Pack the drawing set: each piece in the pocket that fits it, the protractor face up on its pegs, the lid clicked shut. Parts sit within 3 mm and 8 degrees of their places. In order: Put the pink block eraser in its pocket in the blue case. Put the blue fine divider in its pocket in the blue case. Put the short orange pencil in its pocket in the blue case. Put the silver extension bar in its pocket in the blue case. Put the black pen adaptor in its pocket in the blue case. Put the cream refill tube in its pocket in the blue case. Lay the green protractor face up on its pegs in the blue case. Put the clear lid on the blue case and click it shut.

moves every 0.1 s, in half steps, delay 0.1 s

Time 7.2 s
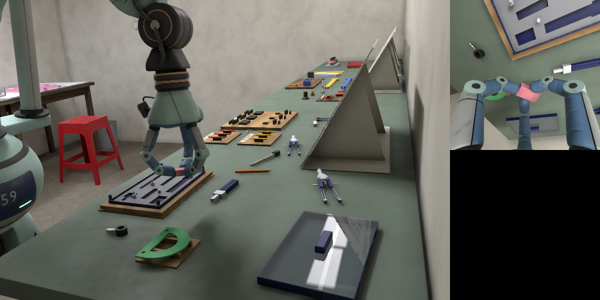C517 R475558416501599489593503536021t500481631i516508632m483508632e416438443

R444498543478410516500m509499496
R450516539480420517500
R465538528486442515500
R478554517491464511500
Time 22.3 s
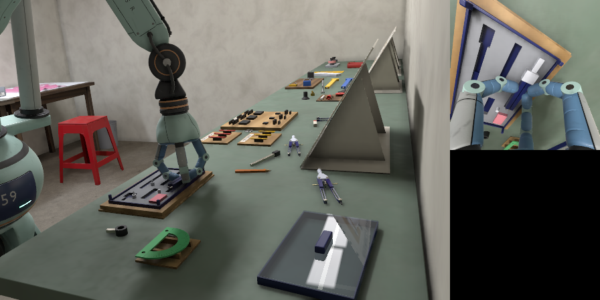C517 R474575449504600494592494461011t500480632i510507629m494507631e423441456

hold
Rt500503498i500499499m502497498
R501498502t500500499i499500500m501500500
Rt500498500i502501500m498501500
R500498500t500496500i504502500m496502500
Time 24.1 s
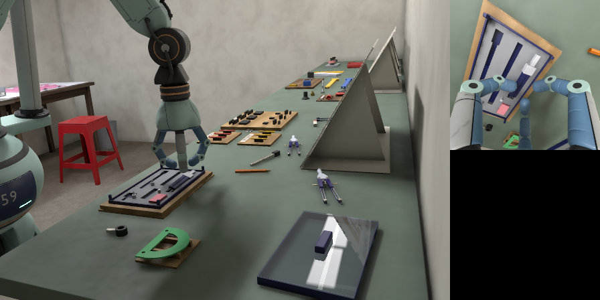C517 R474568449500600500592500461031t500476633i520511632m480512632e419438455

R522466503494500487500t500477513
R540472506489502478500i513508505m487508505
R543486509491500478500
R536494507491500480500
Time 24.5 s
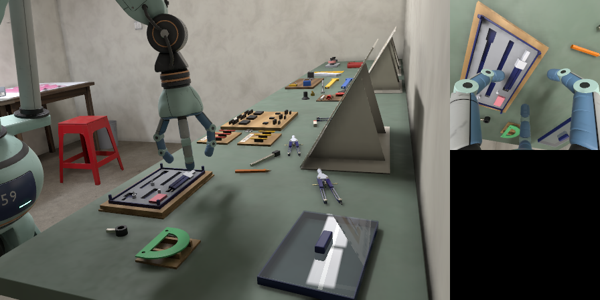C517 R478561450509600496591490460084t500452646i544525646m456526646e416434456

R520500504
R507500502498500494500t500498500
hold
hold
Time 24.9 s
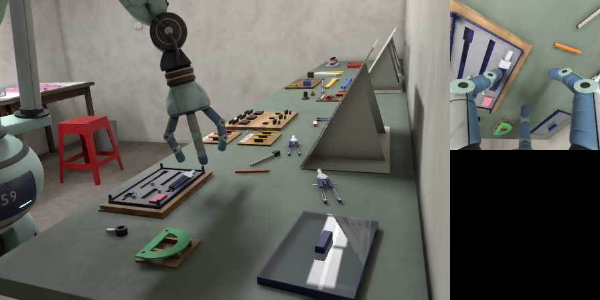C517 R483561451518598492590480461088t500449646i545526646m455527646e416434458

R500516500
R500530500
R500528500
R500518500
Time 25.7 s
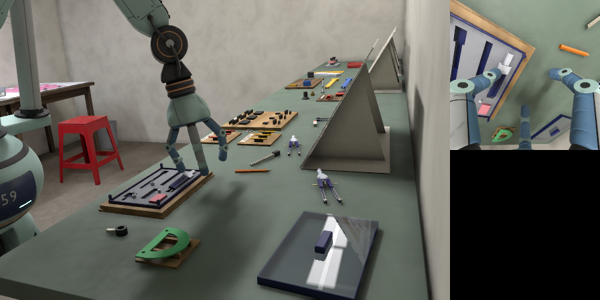C517 R483567451518598492590480461089t500447647i545526646m455527646e419437457

R500506500
R500506500
R500506500
R500506500
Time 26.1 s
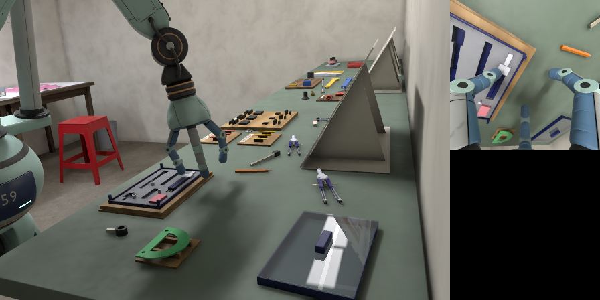C517 R483568451518598492590480461089t500447647i545526646m455527646e420437457

hold
hold
R502494499
R502486499
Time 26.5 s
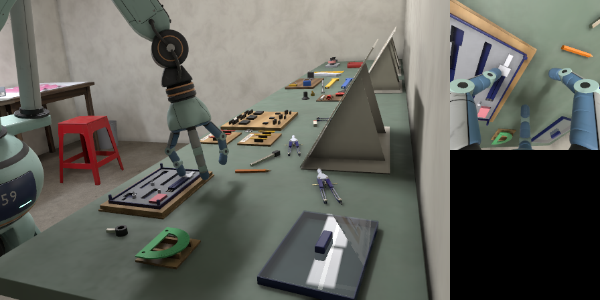C517 R483568451518598492590480461089t500447647i545526646m455527646e420438457

R500476500
R501472502
R501480502
hold
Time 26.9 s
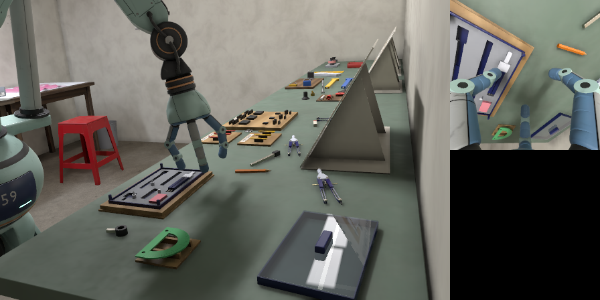C517 R484564451518598492590480461089t500447647i545526646m455527646e418435458

hold
hold
R500482500t500511497i489494496m510494496
R503464501501496502500t500512496
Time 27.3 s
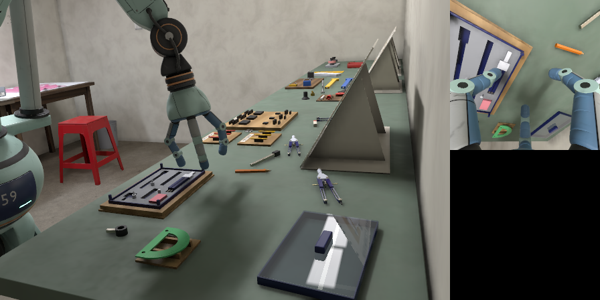C517 R484563451518598492590480461089t500448647i545526646m455527646e417435458

R508464504499484503500t500512495i489494494m511493494
R516478510496470506500t500510493i487493489m513492489
R528490516492450509500t500513489i489493490m511493490
R541498523491432511500t500511492i491494493m510494493
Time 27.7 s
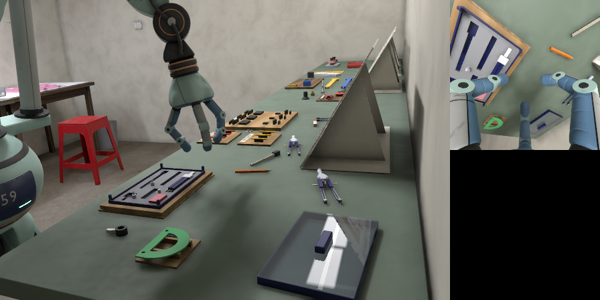C517 R486556452517598493596482477054t500463640i529517637m470517637e415433458

R546500525492420513500t500507495i492495498m508495498
R548500525494416514500i495497500m505497500
R548502525495416512500t500502500i495497500m505497500
R546502525495414512500t500505500i497498500m504498500
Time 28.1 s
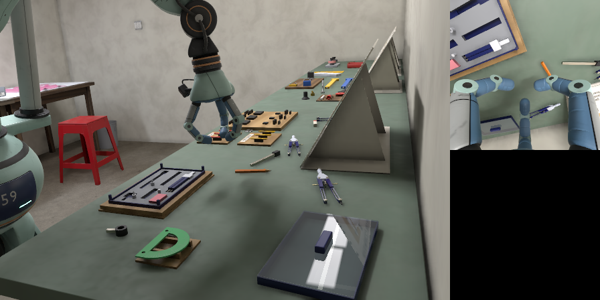C517 R496556458510599495593492535034t500473633i521512633m479512633e421438460

R546500525497412511500t500504499i499500499m501500499
R547500527499414511500t500505498i496498497m504498497
R541500524501418508500t500503500i499500500m501500500
R537506524501426508500t500502499i495497498m505497498
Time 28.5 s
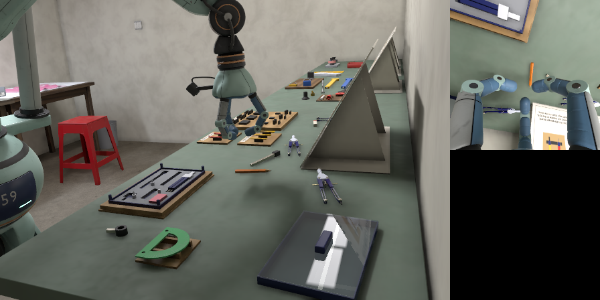C517 R506556463503600498553500585026t500478632i518510631m482510632e429447462

R530526516501444504500t500505497i491495495m509495495
R522546510501462502500t500501499i498499499m502499499
R511546503501480502500t500500501i504502502m496502502
R504534501i506503504
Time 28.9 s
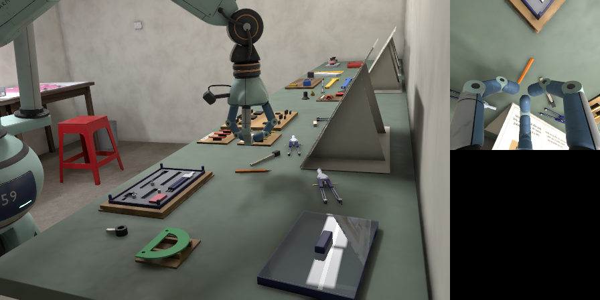C517 R512563467500600499518501598015t500481630i512507629m488507629e436456464

R500518500
hold
hold
hold
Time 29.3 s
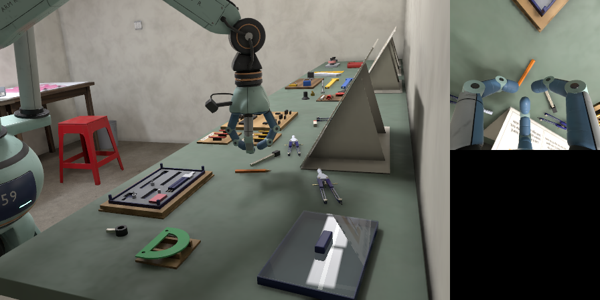C517 R512566467500600500518500598024t500480632i517510632m482510632e437459464

R501522502500498500500
R501544504500496500500
R501552504
R501546502
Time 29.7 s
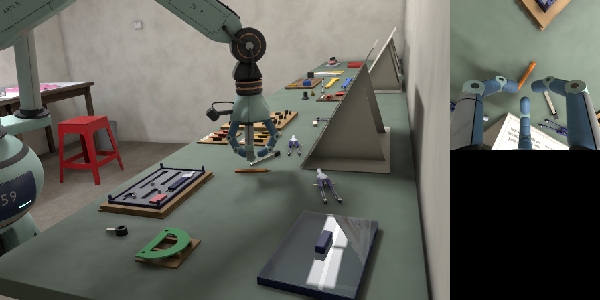C517 R512572467499600500516500599024t500480632i517510633m482510632e439462464

R500536500
R500524500
R500512500
hold
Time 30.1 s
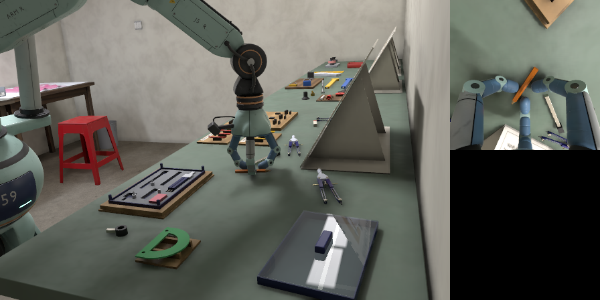C517 R512579467499600500516500599024t500480632i517510633m482510632e441466465

hold
Rt500505500i496498500m504498500
hold
Ri496498500m504498500
Rt500504500i496497500m504497500
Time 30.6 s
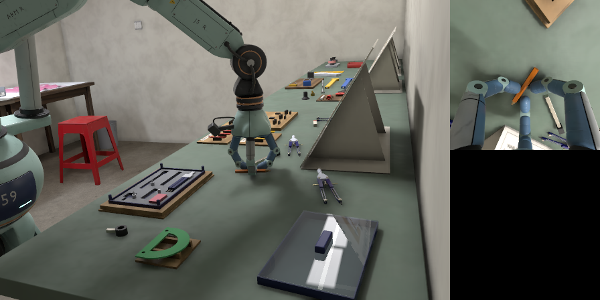C517 R512579467500600500516500599017t500484632i514508633m485509632e441467465

Ri496497500m504497500
Rt500503500i496497500m504497500
Rt500504500i495498500m504498500
Rt500499500i495498500m505498500
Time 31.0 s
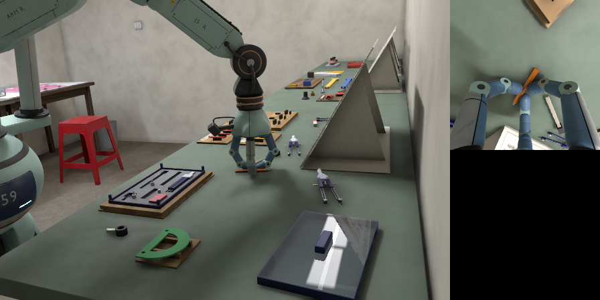C517 R512579467500600500516500599009t500487633i511506633m489506633e441466465

Ri495497500m505497500
Ri495496499
Rm505497500
Rt500503498i497498497m502498497
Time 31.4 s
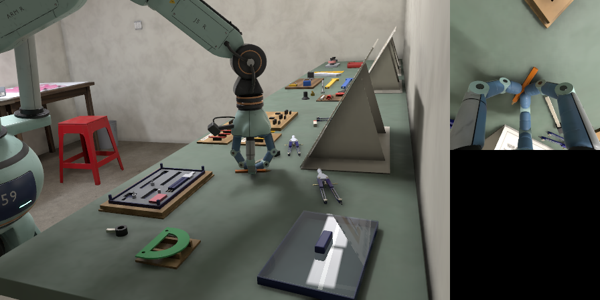C517 R512579467500600500516500599005t500485633i506504634m493504633e441466465

Rt500505497i496497495m504497495
hold
Rt500505498i495497496m505497496
R500498500t500505498i494497496
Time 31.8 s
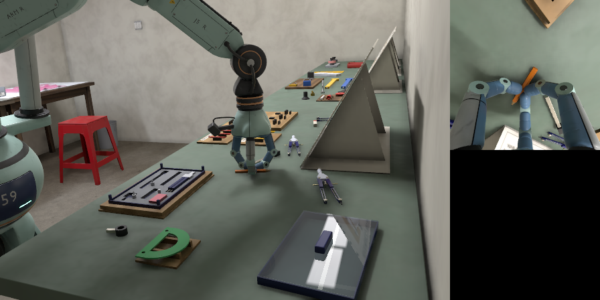C517 R512579467500600500516500599004t500486632i506504633m493504632e441466465

R500486500t500506497i493496495m506496495
R498468501t500506497m507495495
R487442498500512500500
R473422494498528501500t500506497i493495494
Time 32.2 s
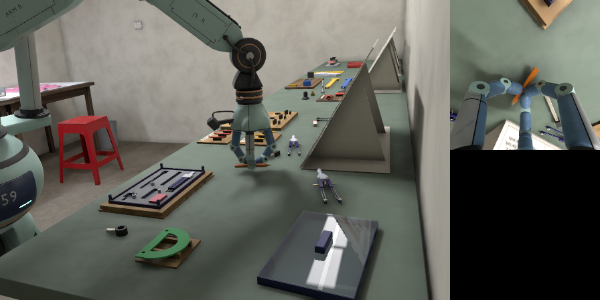C517 R512574467500600500517500599003t500487632i506505633m493505633e440464465

R456418489496550501500m507495494
R443430485494570502500
R431452482494584500500
R426474480494590500500
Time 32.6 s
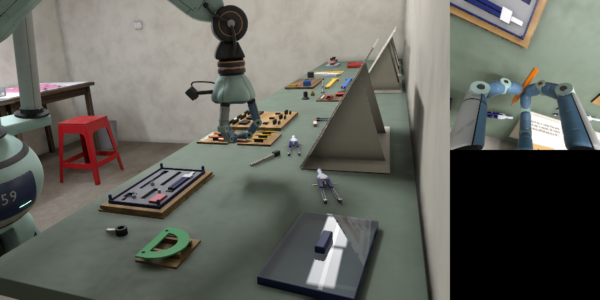C517 R501558465499600497556503583003t500487632i506505633m493505632e431449464

R423488476492592501500
R421496477492594501500
R422500481491592499500
R422502481491592497500
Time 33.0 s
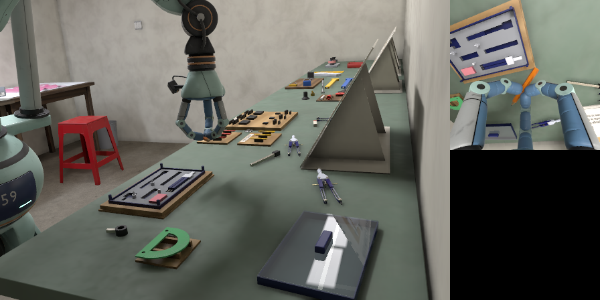C517 R484556460497600492596505528003t500487632i506505633m494505632e421438462

R427508481490586495500
R436520483492576494500
R454542487495556497500
R470558493496536499500
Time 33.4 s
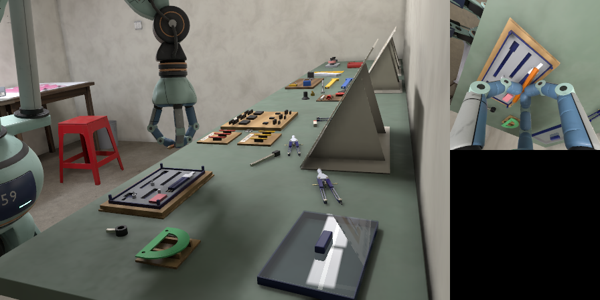C517 R469559456495599489595501469003t500487632i506505633m494505632e414432461

R487552498497516499500
R496536501
R498518501500500500500
hold
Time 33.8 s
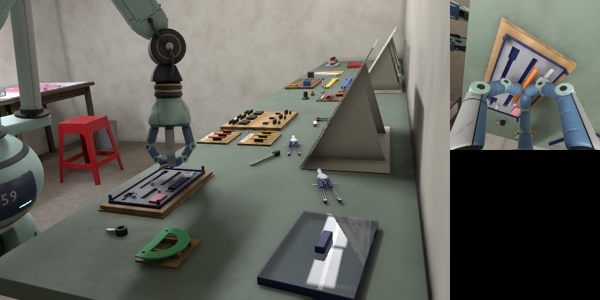C517 R466569456495599488591500458003t500487632i506505633m494505632e419436461

hold
R500514500502498499500
R500526500502494499500
R501526502502496499500
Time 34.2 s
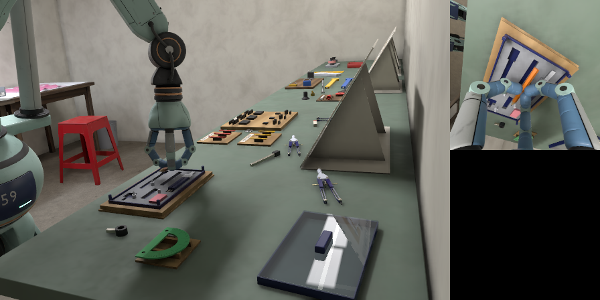C517 R466571455495599488591500459003t500487632i506505633m494505632e420437461

R501516502
R500512500
R500510500
R501506504
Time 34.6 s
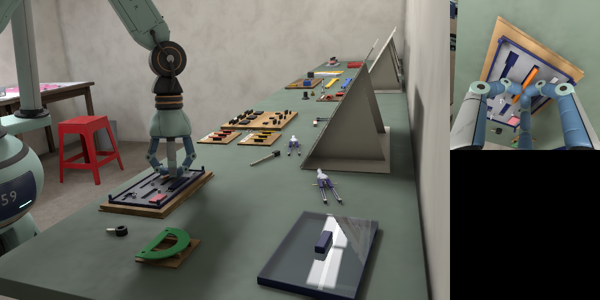C517 R466575456495599489592500460003t500487632i506505633m494505632e422440460

R502502506
R501502502504500499500
R500502500506500498500
R499502498
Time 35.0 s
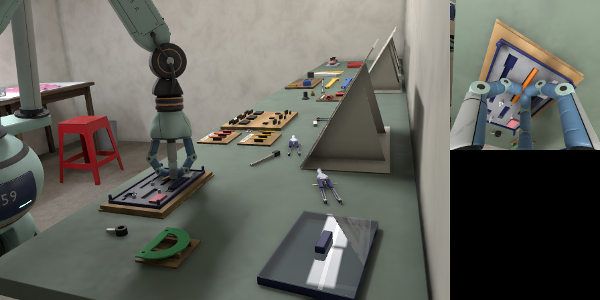C517 R467576456496599490592500461003t500487632i506505633m494505632e423440460

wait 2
R500500500
Rt500504498i497497496m503497496
Rt500500499i503500498m497500498
R500498500t500498500i507503500m493503500
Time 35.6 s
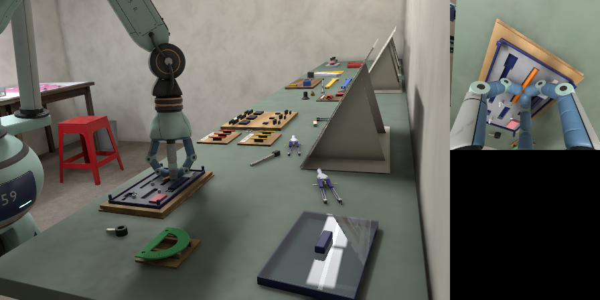C517 R467576456496600491592500461003t500487632i506505633m494505632e423440460

R500496500t500497501i508503501m493503501
R500492500502500499500i507503501m493502502
R500484500510500497500i503501501m497501501
R499474498517500493500i501500500m499500500
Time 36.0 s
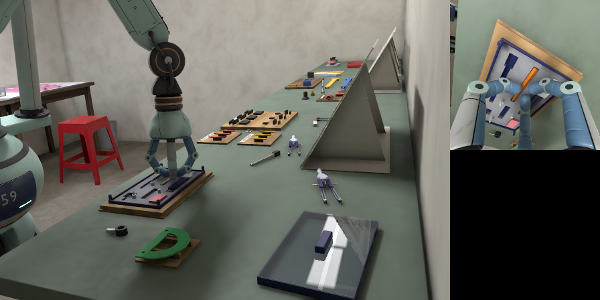C517 R467575456496600492592500461014t500484633i513508633m487508632e422439460

R499470498513500494500
R500472500
R501484504
R501494502
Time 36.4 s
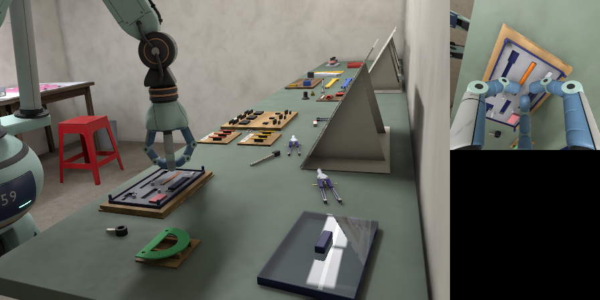C517 R467569456500600500592500461016t500484633i514508633m486508633e417435458

hold
hold
R501482502t500495500i504503500m496503500
R506464504
